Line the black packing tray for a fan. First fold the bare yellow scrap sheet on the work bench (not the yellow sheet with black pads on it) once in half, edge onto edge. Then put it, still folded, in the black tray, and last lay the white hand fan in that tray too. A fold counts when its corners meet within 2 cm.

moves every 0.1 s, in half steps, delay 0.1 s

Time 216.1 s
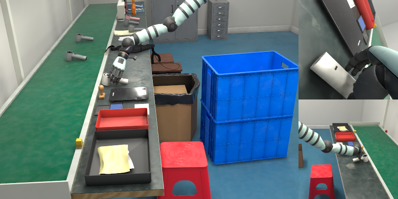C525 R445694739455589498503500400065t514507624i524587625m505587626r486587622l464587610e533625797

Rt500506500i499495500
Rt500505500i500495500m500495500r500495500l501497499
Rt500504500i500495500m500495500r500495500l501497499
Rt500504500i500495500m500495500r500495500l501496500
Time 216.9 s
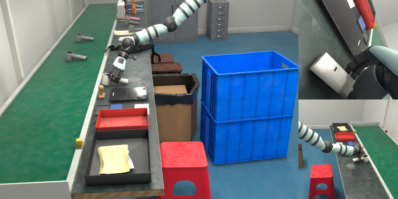C525 R445694739455589498503500400041t515518624i523574625m505574626r487575622l466577609e533625797

Rt500504500i500495500m500494500r500494500l501495500
Rt500499500i500495500m500497500r501494500l501495500
Ri500495500m500500499r501494500l500501500
Rt500507499i500498499m500497499r500494500l499500500
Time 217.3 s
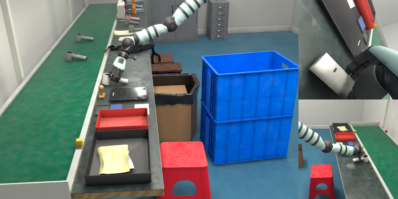C525 R445694739455589498503500400036t515518625i522569625m505569626r487568622l467571609e533625797

Rt501521496i500494498m500494498r500497499l500499500
Rt502532491i499489496m500491497r500495498
Rt502533490i499486496m500491497r500494498
Ri499485496m500490497r500495498l500498500
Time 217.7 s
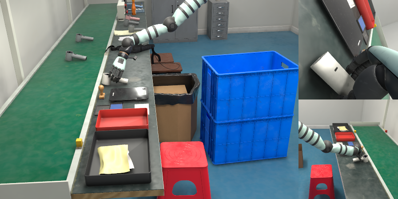C525 R445694739455589498503500400032t516521624i522568625m505568625r487567622l467571609e533625797

hold
Rm500489497
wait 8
R500472500
R500442500
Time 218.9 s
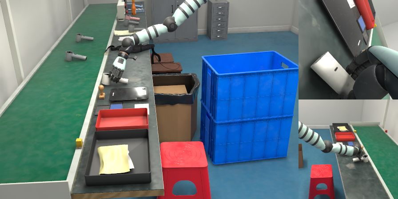C525 R445694739455589498503500400032t515521624i522568625m505568626r487567622l467570609e533625797

R498424500
R500420502500502500500m500489496r500496499l500498500
R501428513500508500500
R503442523500514500500
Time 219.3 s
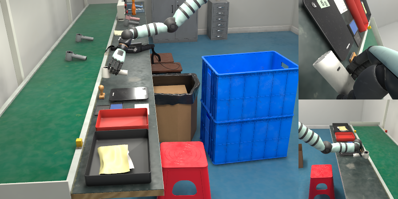C525 R445679739455589499503500400032t516521624i522568625m505568626r487567621l467569609e534627798

R507462532500522498500
R507476539500530500500
R508486545500536500500
R509488547502536500500
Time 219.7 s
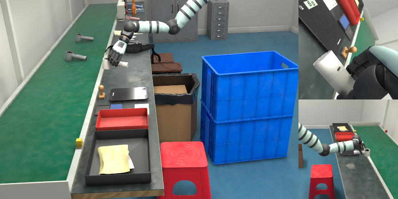C525 R446670746455589506486500401032t516521624i522568625m505568626r487567621l467569609e539632800

R507486547502534500500
R507486547500534500500
R507488549500536500500
R507488549501536502500
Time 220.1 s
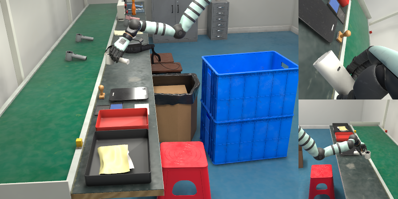C525 R449667758459589518460500408032t516521624i522568625m505568626r487567621l467569609e548639802

R507490547501534502500t501531490m500488495l500498500
R507492547502532500500
R503494548502530500500
R503496546502528500500
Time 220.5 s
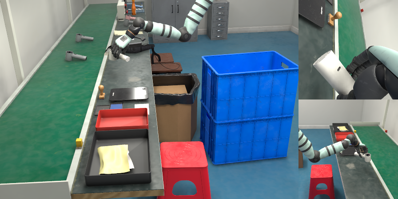C525 R450665769465589528438500422032t515521624i522568625m505568626r487567621l468568609e556644801

R503500548502528500500
R501502549502530500500
R500504553502532500500
R499504555504532501500
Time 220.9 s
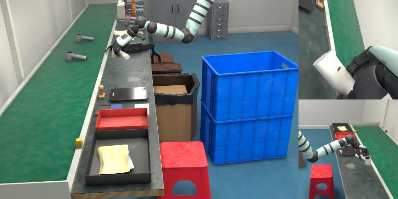C525 R452665780472590534422499438032t515521624i522568625m505568626r487567621l468568609e560646798

R501506558504534501500
R500506560504536499500
R500504560504536499500
R498504559502534499500
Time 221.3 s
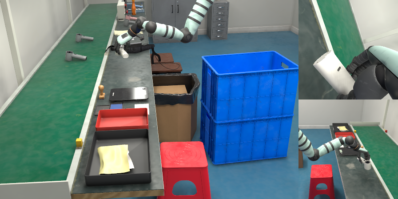C525 R453666793482590540408499460032t515521624i522568625m505568626r487567621l468568609e557644795

R499504557502532499500
R499502547502526500500
R499500531502520500500
R500500516
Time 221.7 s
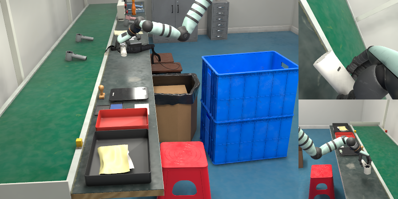C525 R453667805492590543402500482032t515521624i522568625m505568626r487567621l468568609e553641795

hold
R500500500502500499500
R500500500
hold
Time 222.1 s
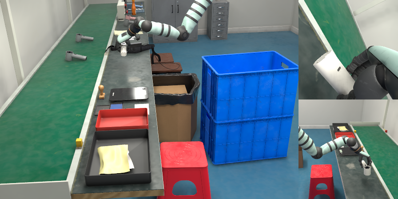C525 R453667807494589545401500487032t515521624i522568625m505568626r487567621l468568609e551640794

hold
B500502500
B500507500
B500512500
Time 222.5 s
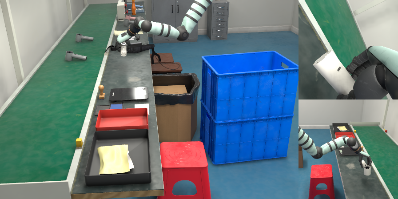C525 R453667806494589545401500487032t515521624i522568625m505568626r487567621l468568609e551640794

B500516500
Rt500531490m500488495r500497500l499498500 B500520500
Rl499498500 B500524500
Ri499486496l499498500 B501529500
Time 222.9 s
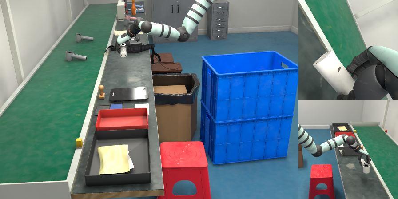C525 R454667799494589545401500487032t515521624i522568625m505568626r487567622l468567610e552640787

Rr500495499l499498500 B501533500
Rt502531490l499498500 B500537500
Rl499498500 B500540500
Rl499498500 B500544500
